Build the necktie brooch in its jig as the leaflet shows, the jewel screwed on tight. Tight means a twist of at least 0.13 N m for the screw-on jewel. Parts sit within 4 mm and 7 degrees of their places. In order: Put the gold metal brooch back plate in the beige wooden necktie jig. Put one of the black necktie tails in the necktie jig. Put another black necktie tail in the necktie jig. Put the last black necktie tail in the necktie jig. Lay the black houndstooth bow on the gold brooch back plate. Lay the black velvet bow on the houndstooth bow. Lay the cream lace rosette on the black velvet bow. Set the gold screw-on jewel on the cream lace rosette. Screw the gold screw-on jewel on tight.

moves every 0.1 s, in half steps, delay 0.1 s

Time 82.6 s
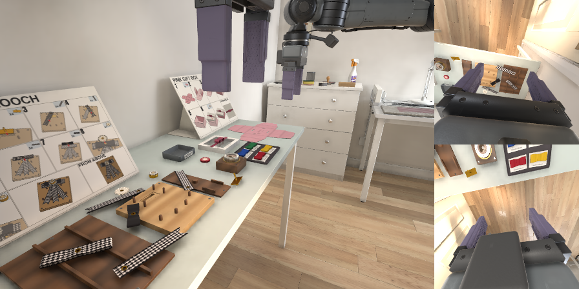C520 R557529424500600500548500588094e648474428 L511510325500600500452500412094e593475309

hold
R500502500 L500502500
R500510500e500510500 L500510500e500510500
R500520500e500522500 L500520500e500522500
R500530500e500532500 L502530501e500532500
R500538500e500538500 L500538500e500538500
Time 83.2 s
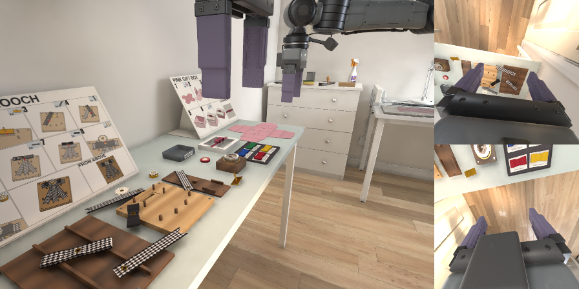C520 R558532424500600500548500588094e648478428 L511514325500600500452500412094e593479309

R500546500e500542500 L500546500e501542503
R500552500e500542500 L500554500e501544505
R500548500e500542500 L500548500e501542503
R500540500e500540500 L500540500e500540500
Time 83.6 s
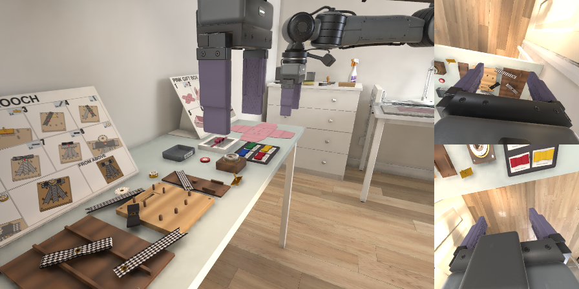C520 R557543424500600500548500588094e648488428 L511524325500600500452500412094e594489310

R500538500e500540500 L498538499e500540500
R500542500e500540500 L500542500e500540500
R500540500e500540500 L500540500e500540500
R500540500e500540500 L500538500e500540500
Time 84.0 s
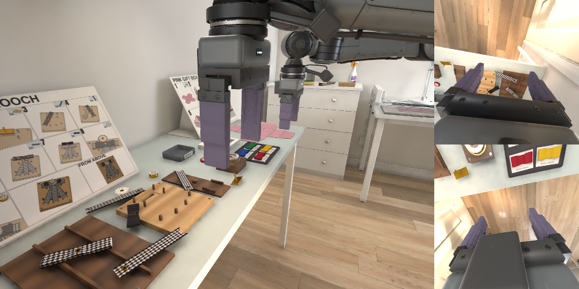C520 R558553424500600500548500588094e648497428 L511534325500600500452500412094e594497310

R498538499e500540500 L500538500e500540500
R500540500e500540500 L500540500e500540500
R500538500e500540500 L500540500e500540500
R500540500e500540500 L500540500e500540500
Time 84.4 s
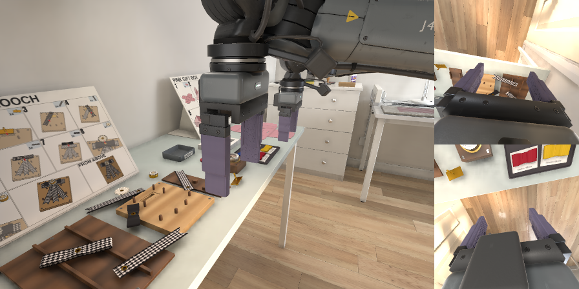C520 R557562424500600500548500588094e648505428 L511543325500600500452500412094e594506310

R500538500e500540500 L500538500e499540497
R500538500e500540500 L500538500e499540497
R500540500e500540500 L500540500e500540500
R500540500e500540500 L500540500e500540500
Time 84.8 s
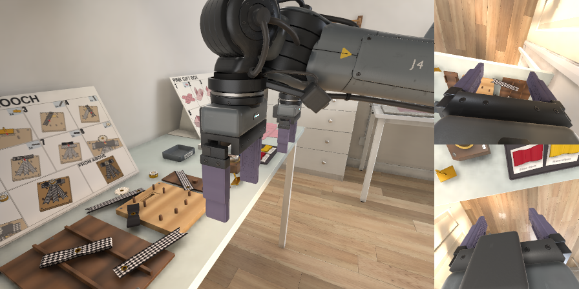C520 R557570424500600500548500588094e648514428 L511552325500600500452500412094e594515309

R500540500e500540500 L500540500e500540500
R500540500e500540500 L500540500e500540500
R500540500e500540500 L500540500e500540500
R500538500e500540500 L500538500e500540500
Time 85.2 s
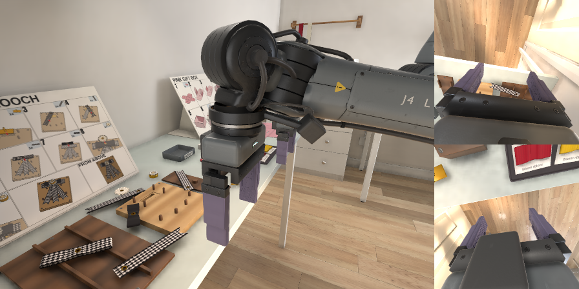C520 R557579424500600500548500588094e648523428 L511561325500600500452500412094e594524309

R500536500e500540500 L500536500e499540497
R500532500e500540500 L500532500e499540495
R500522500e500532500 L500522500e499532495
R500510500e500516500 L500510500e499516497
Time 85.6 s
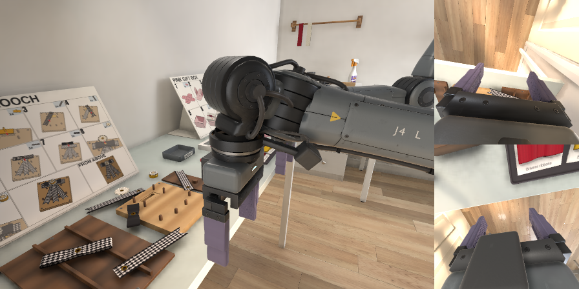C520 R557586424500600500548500588094e648531428 L511567325500600500452500412094e593532309

hold
hold
hold
hold
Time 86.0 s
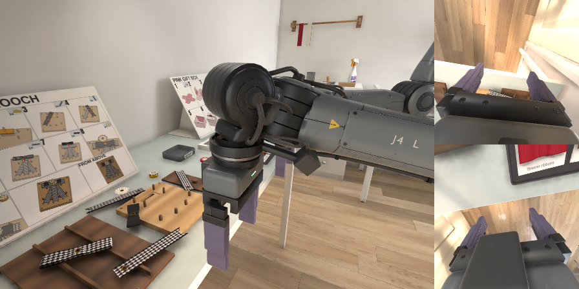C520 R557586424500600500548500588094e648532428 L511568325500600500452500412094e593532309

L500502500 B500501498
B500504491
B500509480
B500514469
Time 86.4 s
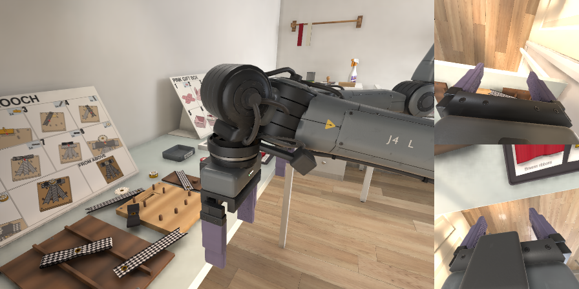C520 R559586426500600500552500586094e649532427 L508568329500600500449500414094e591533309

B500518460
B501522451
B501525443
B501528436
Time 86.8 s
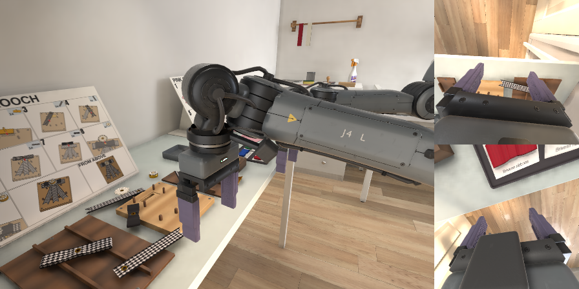C520 R562586432500600500563500578094e652532420 L499568342500600500438500422094e578532312

B501531431
B502533426
B502534423
B502535421
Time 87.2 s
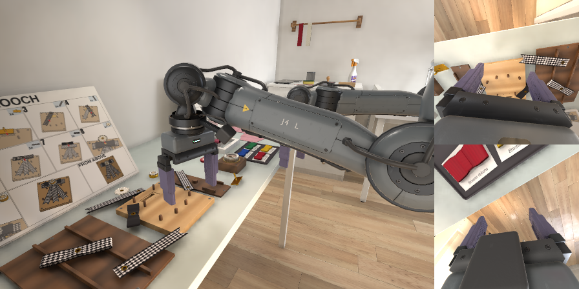C520 R570586440500600500578500562094e655532409 L489568367500600500422500438094e558532320

B502535422
B502535423
B502533425
B501531429
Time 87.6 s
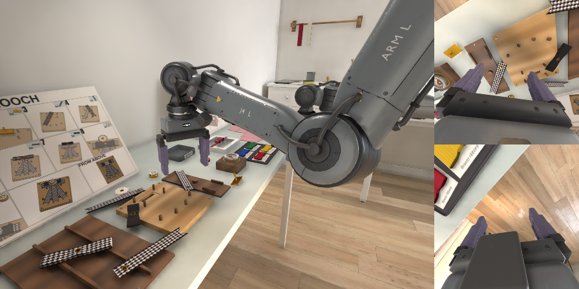C520 R581586448500600500592500539094e656532397 L484568399500600500408500460094e541532333

B501529435
B501526441
B501523449
B501519458
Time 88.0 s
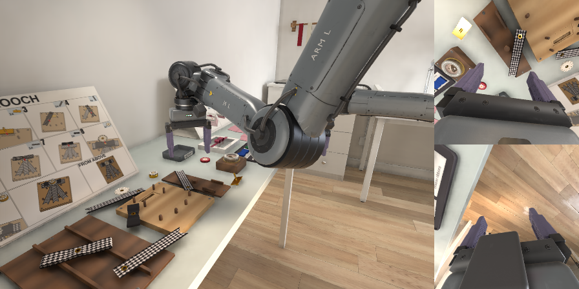C520 R589586451500600500597500525094e654532387 L485568417500600500403500475094e529532346

B500514467
B500510477
B500505487
hold
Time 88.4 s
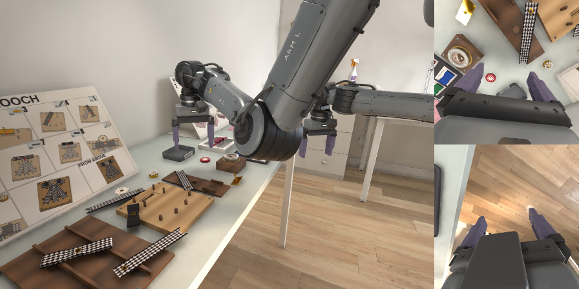C520 R593586452500600500599500517094e653532384 L487568426500600500402500483094e526532352

hold
hold
hold
hold
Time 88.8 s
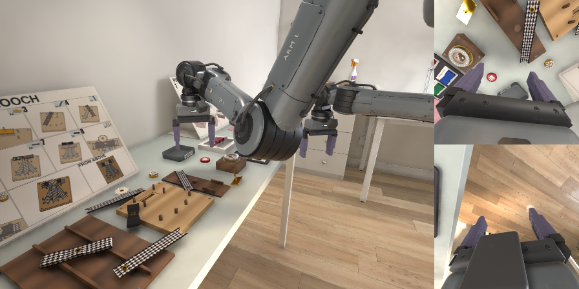C520 R593586452500600500599500517094e653532384 L487568426500600500402500483094e526533352

hold
L510502494498504499495
L522506485499512497483
L536514477499520495500
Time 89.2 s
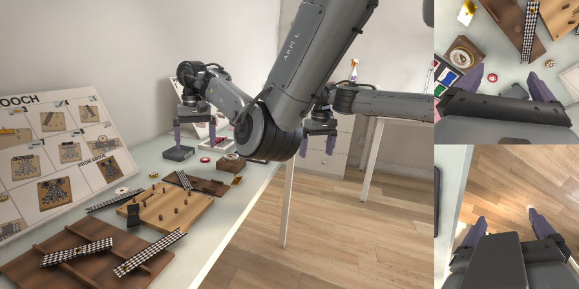C520 R593586452500600500599500517094e653532384 L489568425501600500401501487094e527533350

L548520470498524492470
L557522466498530492500
L561524466499532490476
L564526466499532490500
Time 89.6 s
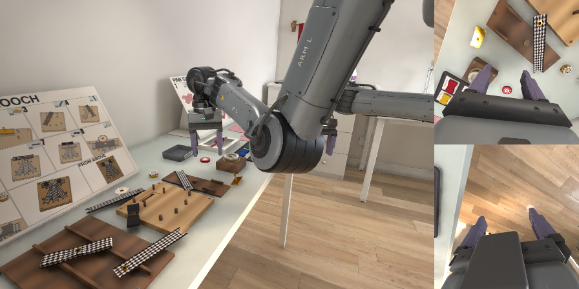C520 R593586452500600500599500517094e653532384 L501573418507600497401507508050e534536343

L562524465499532490489
L556520468501530491500
L546514473501526491496
L533510482500518493500
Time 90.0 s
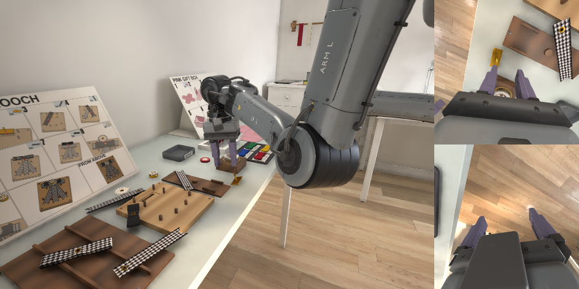C520 R593586452500600500599500517094e653532384 L514578410513599495406514532035e543538336

L519506490500510496500
L509502496
hold
hold
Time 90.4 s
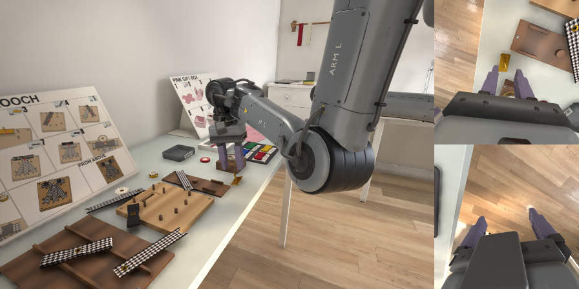C520 R593586452500600500599500517094e653532384 L516578410515599495407515534035e545538334

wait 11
L501504498499500497497
L502510497499500495500
L504518493496502491500
L506522490495500488500
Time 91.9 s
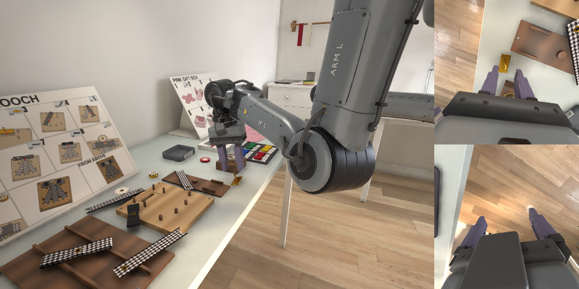C520 R593586452500600500599500517094e653532384 L516580409518598493408520535032e547538336

L506524490495500488489
L506522490494500490488
L504516493498500492500
L504508498499500495500
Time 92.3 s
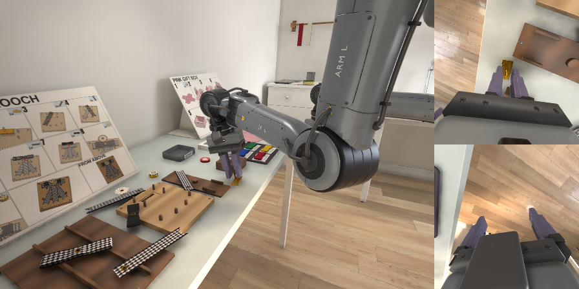C520 R593586452500600500599500517094e653532384 L517585407526596490410528534020e550539338

L503504499
hold
hold
hold
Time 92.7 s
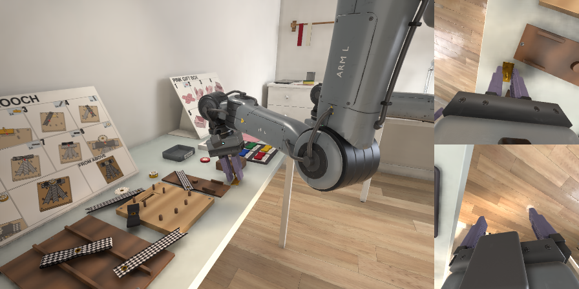C520 R593586452500600500599500517094e653532384 L518585406527596490410529534020e550539338

L500500500500500500479
hold
hold
hold
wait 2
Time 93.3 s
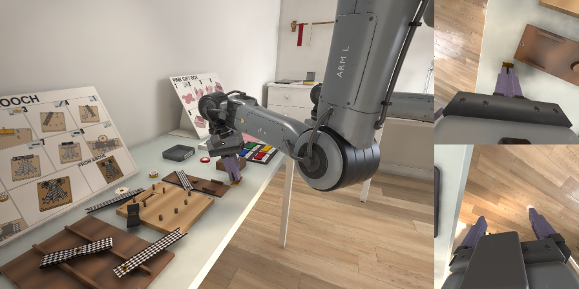C520 R593586452500600500599500517094e653532384 L518585406527596490410529534003e550539338

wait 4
R500496500 L500494500
R500482500e500482500 L500482500e503482499
R500466500e500464500 L500466500e504464500
R499454502e500456500 L499454502e502456501
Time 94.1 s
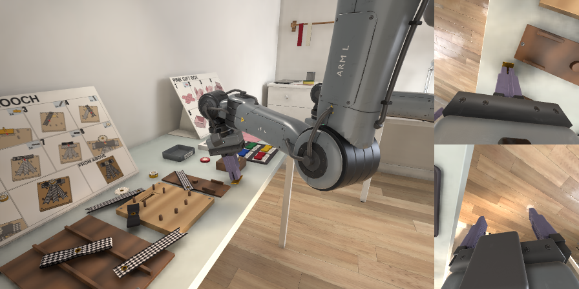C520 R593583452500600500599500517094e653528384 L518582406527596490410529533003e550535338

R500452500e500458500 L500452500e498458499
R500456500e500458500 L500456500e498458499
R500470500e500460500 L500468500e502460501
R500486500e500476500 L500484500e503476502
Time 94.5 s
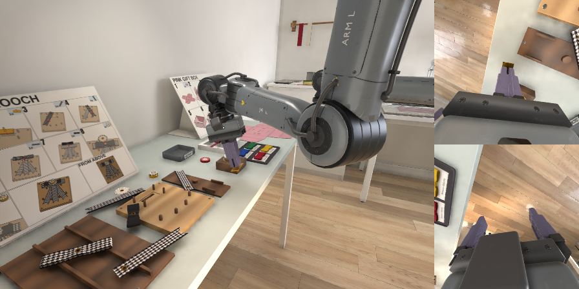C520 R593573452500600500599500517094e653519384 L518572406527596490410529534003e550526338

hold
hold
L500500500
hold
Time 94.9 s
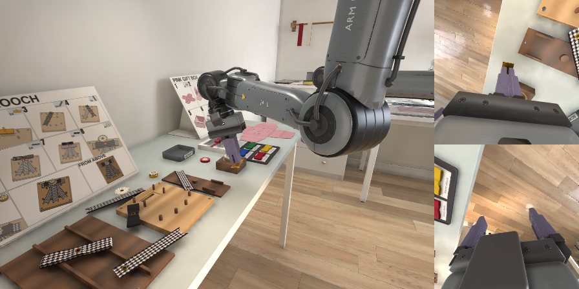C520 R593573452500600500599500517094e653518384 L518572406527596490410529534003e550525338

hold
Le514500504
Le529500510
Le534500513
Le533500515
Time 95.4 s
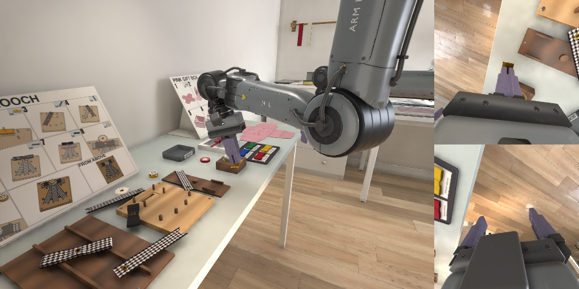C520 R593573452500600500599500517094e653518384 L518572406527596490411529534003e555525340

Le532498516
Le531498518
Le528496519
L498500499501496503500
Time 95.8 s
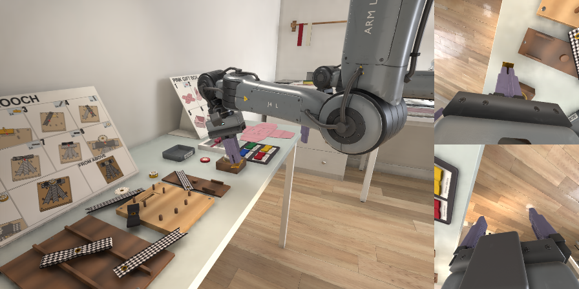C520 R593573452500600500599500517094e653518384 L518572406527596490410529534003e562524344

L493500496500492504500
L488500493498484508500
L482498494497476512500
L478498494498472515500
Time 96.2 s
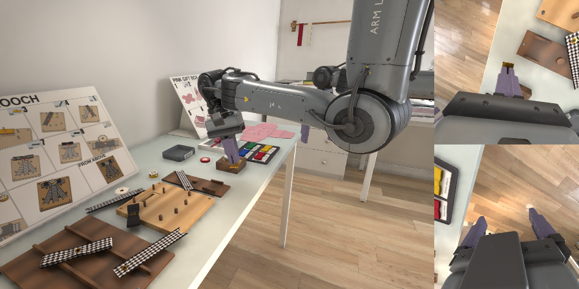C520 R593573452500600500599500517094e653518384 L516572406524597491406525525003e561524341

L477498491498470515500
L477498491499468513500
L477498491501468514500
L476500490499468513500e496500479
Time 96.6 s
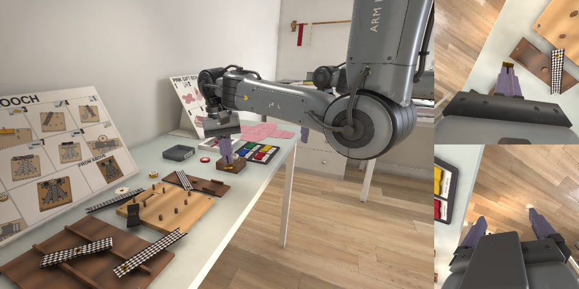C520 R593573452500600500599500517094e653518384 L511571404514599495401514502003e559525335

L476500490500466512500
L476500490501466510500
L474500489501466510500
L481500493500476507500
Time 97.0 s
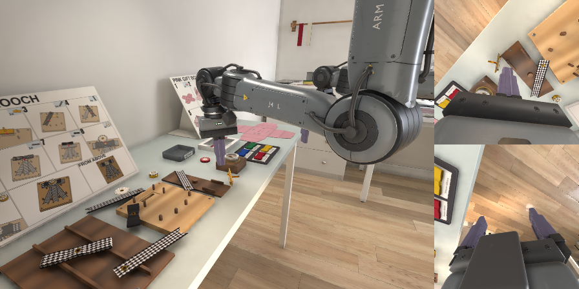C520 R593573452500600500599500517094e653518384 L506571402506600498403506477000e557525332

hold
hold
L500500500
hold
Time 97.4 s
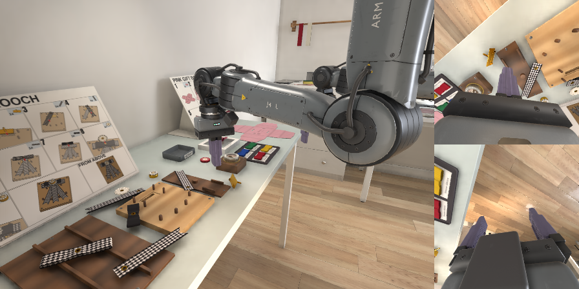C520 R593573452500600500599500517094e653518384 L504571401504600498405504469000e557525331

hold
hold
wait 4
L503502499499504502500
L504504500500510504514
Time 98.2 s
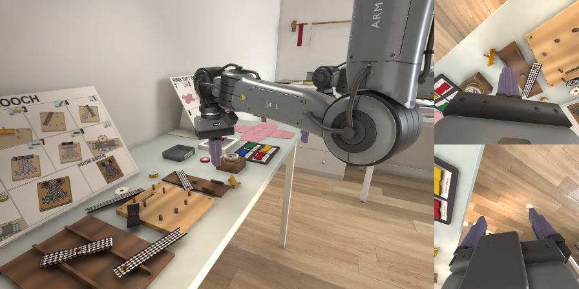C520 R593573452500600500599500517094e653518384 L504571401504600498404503471000e556525331

L506504501499518509508
L508504502498526511511
L509504501496530511500
L511506502495532513500
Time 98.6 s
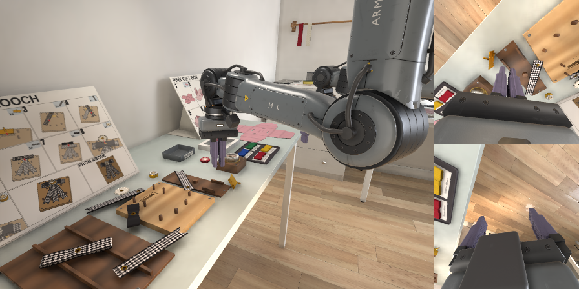C520 R593573452500600500599500517094e653518384 L505572402497600497401497485014e553524326

L511508502495534513508
L512508503495534513510
L512508503493532512500
L511508502491532511506
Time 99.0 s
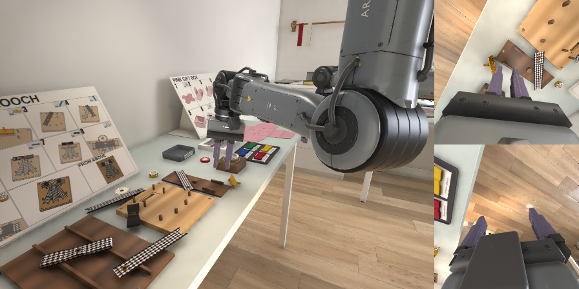C520 R593573452500600500599500517094e653518384 L508574402486599495402486511021e545522319

L511506502490532513500
L511506502490532513504
L511508502488532512500
L511508502487532511506
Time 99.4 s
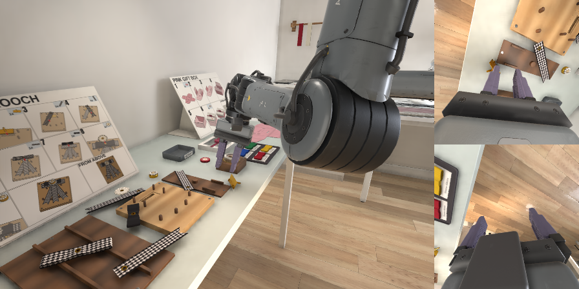C520 R593573452500600500599500517094e653518384 L510575402474596492409479536031e533520317

L510506503487530511500
L510504503487530511505
L510504503487530511500
L511506502484530512505
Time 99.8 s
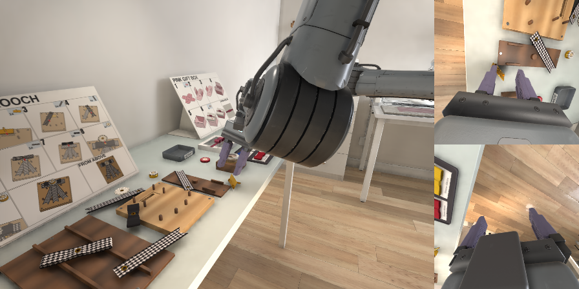C520 R593573452500600500599500517094e653518384 L513577403462592489424476561042e522517319

L511506502482530511500
L512504503482528511505
L512504503481528512500
L510506503482526511500
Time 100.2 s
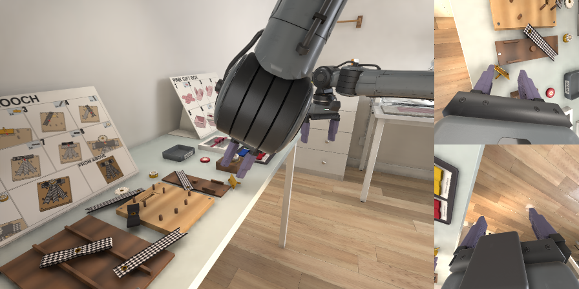C520 R593573452500600500599500517094e653518384 L515578403452587487440478577052e515515326

L505504503489516507500e480492523
Le483492513
L500500500500500500504e487494506
L504500500494508503500e490496513
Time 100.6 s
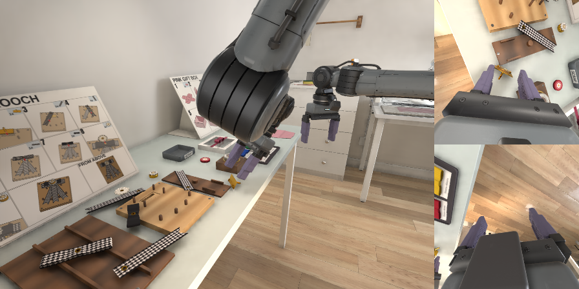C520 R593573452500600500599500517094e653518384 L516579404447584486449481584056e512513329

L508502502484518507500
L507502504486516508500
Le488494516
Le483492509
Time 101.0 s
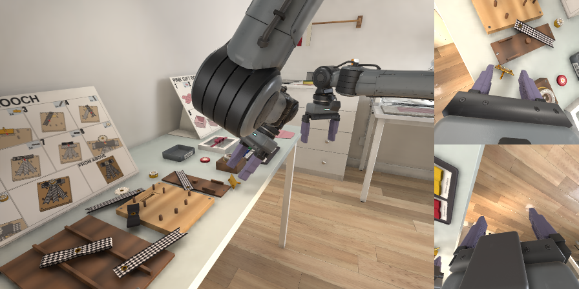C520 R593573452500600500599500517094e653518384 L517579404442580485458486590056e510512334

L501502498495506501505
L509504501485516505500
L511504504481520510509
L507504504481520512500
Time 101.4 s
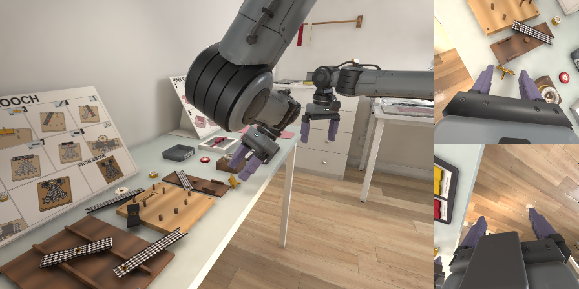C520 R593573452500600500599500517094e653518384 L518579404438577484465491593056e509512338

L505502503485516510508
L503500499487510506500e500496521
L503502499
L501502498497502501500
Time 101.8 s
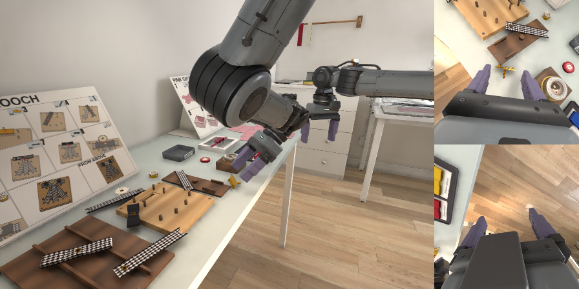C520 R593573452500600500599500517094e653518384 L519580404432571483475500597066e509512343

L501500498
hold
hold
hold
L498502499
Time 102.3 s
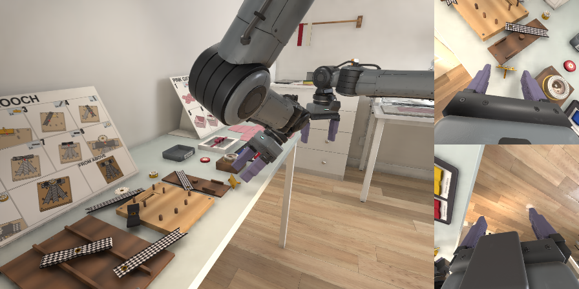C520 R593573452500600500599500517094e653518384 L519580404431571483476500597066e509512343

L497504498
L493506496
L492506498500500500497
L492508498
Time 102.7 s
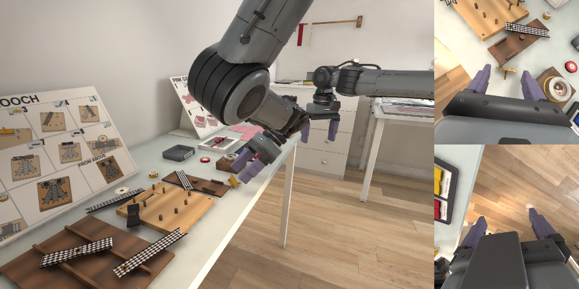C520 R593573452500600500599500517094e653518384 L518581404431571483476500597066e509511342

L492508498
L492508498
L491510495
L491510495
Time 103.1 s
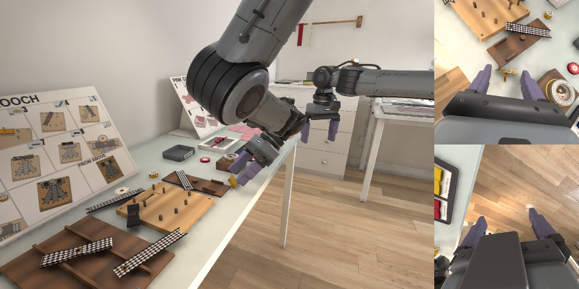C520 R593573452500600500599500517094e653518384 L516583403431571483476500597063e508511342

L491510495
L492508498
L494506499
L497504498
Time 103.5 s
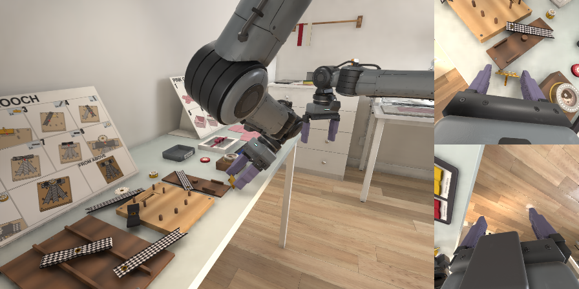C520 R593573452500600500599500517094e653518384 L515585402431571483476500597063e508511341

L498504499
hold
hold
hold
L500498500500500500496
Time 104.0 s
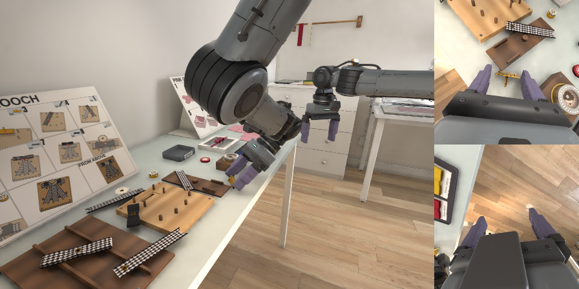C520 R593573452500600500599500517094e653518384 L514585402431571483476500597063e508511341

hold
hold
hold
hold
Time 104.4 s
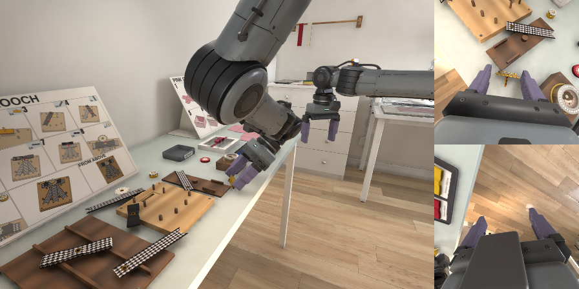C520 R593573452500600500599500517094e653518384 L514585402431571483476500597059e508511341

L500500500500500500496
hold
L500500500500500500496
hold
